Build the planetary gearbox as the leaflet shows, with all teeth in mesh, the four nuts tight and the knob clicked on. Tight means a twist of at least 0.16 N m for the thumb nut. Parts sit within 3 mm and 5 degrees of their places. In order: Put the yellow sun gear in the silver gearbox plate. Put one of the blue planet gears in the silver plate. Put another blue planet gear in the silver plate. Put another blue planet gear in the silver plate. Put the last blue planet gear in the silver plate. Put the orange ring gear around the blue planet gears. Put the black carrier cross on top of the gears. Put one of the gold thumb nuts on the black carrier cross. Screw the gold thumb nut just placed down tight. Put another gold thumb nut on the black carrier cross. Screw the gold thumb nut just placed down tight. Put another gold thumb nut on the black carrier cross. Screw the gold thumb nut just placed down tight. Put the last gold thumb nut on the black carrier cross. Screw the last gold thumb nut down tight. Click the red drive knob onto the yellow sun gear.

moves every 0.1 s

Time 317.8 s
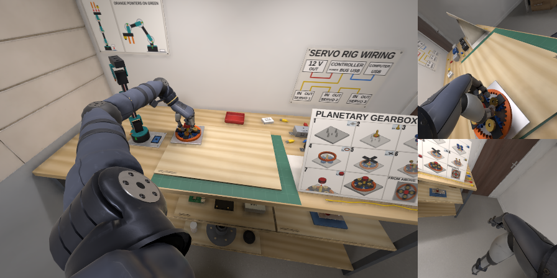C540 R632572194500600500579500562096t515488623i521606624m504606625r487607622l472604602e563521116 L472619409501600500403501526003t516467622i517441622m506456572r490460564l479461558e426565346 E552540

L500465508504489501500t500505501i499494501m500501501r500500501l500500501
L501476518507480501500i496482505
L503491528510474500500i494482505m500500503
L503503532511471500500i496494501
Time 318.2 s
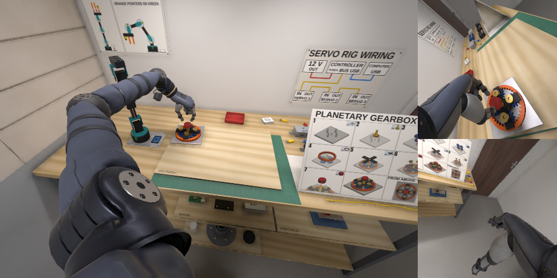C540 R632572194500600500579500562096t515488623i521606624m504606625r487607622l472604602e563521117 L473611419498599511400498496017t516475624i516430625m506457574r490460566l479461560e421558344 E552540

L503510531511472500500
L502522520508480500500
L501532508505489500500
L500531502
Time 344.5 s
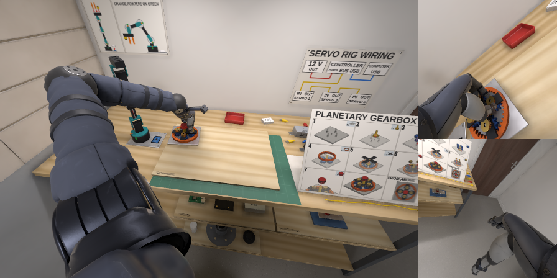C540 R632572194500600500579500562096t515488623i521606624m504606625r487607622l472604602e563521117 L477625416500600501483501401006t520469624i515439625m507455563r490457556l478458551e421541341 E552540

Lt497476491i505526488r500499500
Lt498491498i502509497r500501500
Lt500501500i500499500
Lt500502500i500498500
Lt499503500i499497500
L500501500t499504500i500497500
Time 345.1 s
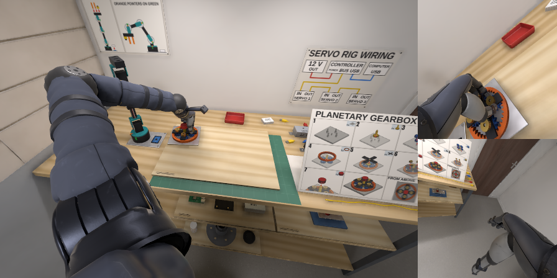C540 R632572194500600500579500562096t515488623i521606624m504606625r487607622l472604602e563521117 L477626416500600500483500401011t521471624i515436626m507455563r490458556l478458551e421541341 E552540

Lt497510500i500490500m500502504r500500503l500502504
Lt496507500i500492500m500501503r500501504l500501503
Lt496505500m500501509r500501507l501502504
Lt497501500m500500506l501501504
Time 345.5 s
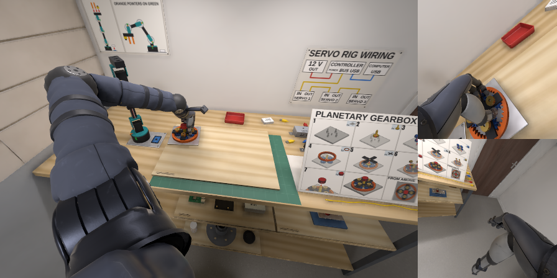C540 R632572194500600500579500562096t515488623i521606624m504606625r487607622l472604602e563521117 L477626416500600500483500401022t517479624i515427626m507457567r490459560l478460555e421541341 E552540

Lm500500506r500500505l501501504
Ll500500503
Lm499500502r500500504
Lt499500500m499500502r500500504l500500501
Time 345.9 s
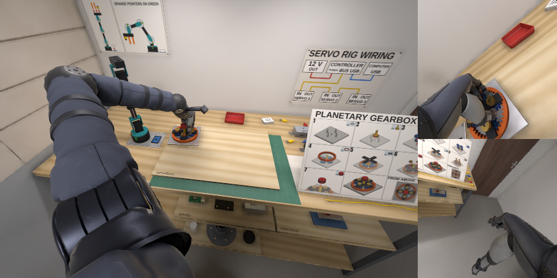C540 R632572194500600500579500562096t515488623i521606624m504606625r487607622l472604602e563521117 L477625416500600500483500401023t516480624i515427626m506457573r490460565l479461559e421541341 E552540

hold
L500501500499498499500t500497500i500504500r500500501
L501501499499490499500t500496500i500505499r500500499
L502500499499480500500t501485497i502516496m500500498r500500497l500500498e501516504
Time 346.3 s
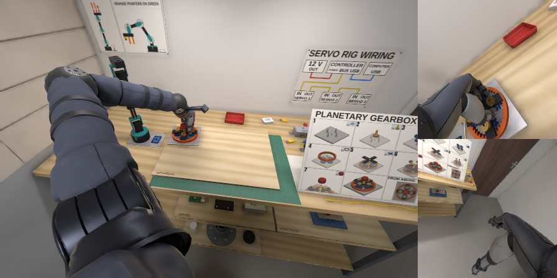C540 R632572194500600500579500562096t515488623i521606624m504606625r487607622l472604602e563521117 L477625416500600500486500401020t515478624i515429626m506457574r490460567l479461559e421542341 E552540

L502501499500475500500t502474492i504526491m501500497l501500497
L500501500500475500500t503473490i504526490m501500497r500500497
L499501499500484500500t499507502i498492502m500500502r500500501l500500502
Lt500509502i497490502l500500502
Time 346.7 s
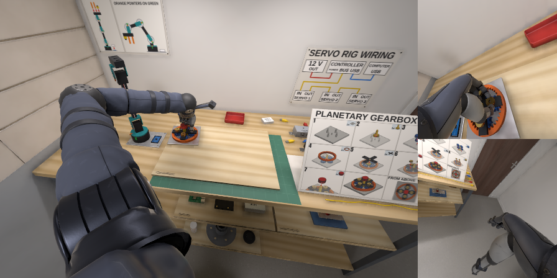C540 R632571194500600500579500562096t515488623i521606624m504606625r487607622l472604602e563521117 L477625415500600500520500402007t514470623i517438624m507457572r490459565l479461557e421552343 E552540

Lt501509502i497489502r500501501
Lt501505501i499495501l500500501
Lt500494500i500504500
L501503500t500492500i500506500
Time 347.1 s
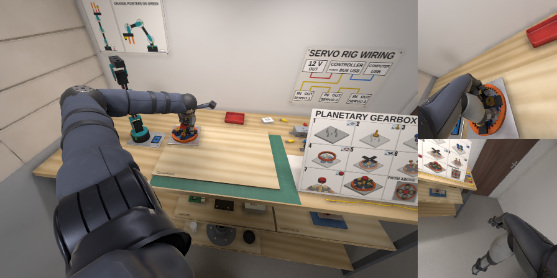C540 R632572194500600500579500562096t515488623i521606624m504606625r487607622l472604602e563521117 L477625415500600500520500402020t515478625i515428626m506457574r490460567l479461559e421553343 E552540

L501504500i500506500
Lt500495500i500506500
Lt500495500i501506500
Lt500500499i501506500
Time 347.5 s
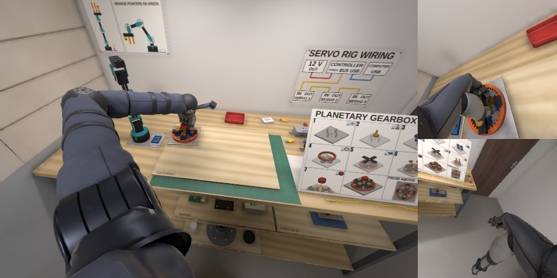C540 R632572194500600500579500562096t515488623i521606624m504606625r487607622l472604602e563521117 L477625416500600500521500402008t515470625i515436626m506457574r490460567l478461559e421554343 E552540

Lt501493498i501507498r500500499
Lt502480493i503519493m500500498r500500497l501499498
L500504500499502499500t503468487i505530486m500500497
L500504499499511499500t504465484i506533483m500500497r500500497l501500497
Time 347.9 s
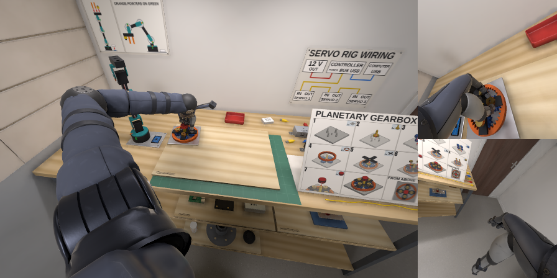C540 R632572194500600500579500562096t515488623i521606624m504606625r487607622l472604602e563521117 L477625416500600500518500402006t515469624i516439625m506457572r490460565l479460558e421553343 E552540

L500504499499520499500t504464484m500500497r500500497l500500498
L500504499499525499500m500500497r500500497l500500498
L499503500499525499500t502468485m500500497r500500497l500500498
L499502500500516499500m500500497r500500497l500499498
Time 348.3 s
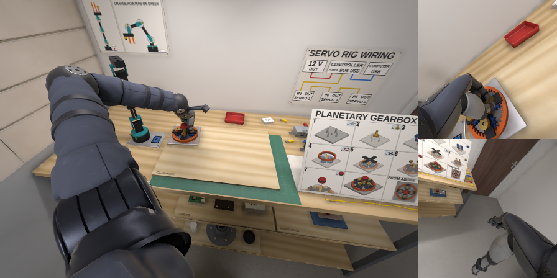C540 R632572194500600500579500562096t515488623i521606624m504606625r487607622l472604602e563521117 L477625416500600500485500401001t520464624i516441625m506457568r490460561l479460555e421541342 E552540

hold
L500502500500502500500t498470485m500500497r500499497l500499498
L501502500
hold
Lt496469485m500499498r499499498l500499498
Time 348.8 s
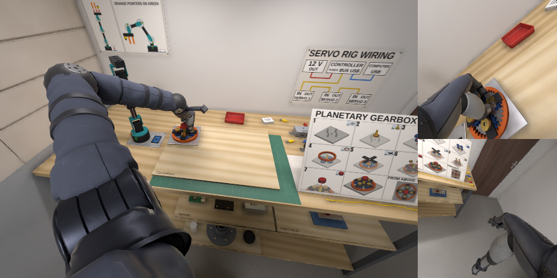C540 R632572194500600500579500562096t515488623i521606624m504606625r487607622l472604602e563521117 L477625416500600500483500401002t520465624i516440625m506457565r490459558l479459553e421540341 E552540

L500502500499507500500
L500502500499513500500
L500502500500510500500i507533483m500499499r500498499
hold
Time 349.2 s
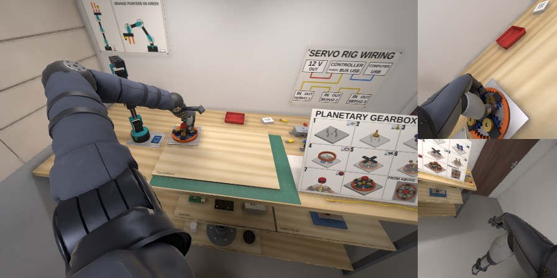C540 R632572194500600500579500562096t515488623i521606624m504606625r487607622l472604602e563521117 L476625416500600500472500404003t522466624i515439625m506455563r490458556l478458551e421538341 E552540

hold
L501502500t497476490i505526488
Lt497491497i501510497r500501500
L501502500t499500500i500499500
Lt499501500i500499500
Lt499502500i500498500
